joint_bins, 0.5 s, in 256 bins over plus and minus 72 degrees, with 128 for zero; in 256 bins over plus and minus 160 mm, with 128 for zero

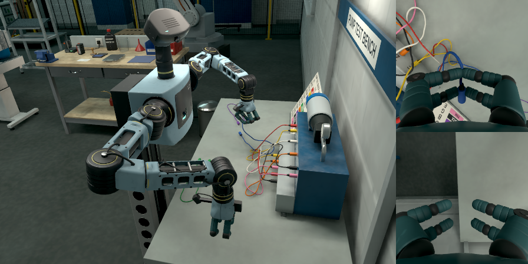R joints 69 98 -79 124 87 -80 -62, 344 -400 185, 0 0 -100, 1 100 0, 29, tips 19 -22 109, 19 23 109, -19 23 109, -19 -23 109. L joints 47 90 -61 136 80 -80 13, 323 311 167, 0 0 -100, -83 56 0, 0, tips 19 5 108, 19 -5 108, -19 -12 108, -19 12 108. Torso joints 811. Base. Camera 483 -1048 917, -25 83 -50, 96 26 -6

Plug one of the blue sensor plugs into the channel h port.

128 128 128 128 128 128 128 67 128 128 128 128 128 128 128 128 128 128 128 128 139 74 108 123 107 107 124 0 128 128 128 128 128 128 128 128 128 128 128 128 128 128 128 128
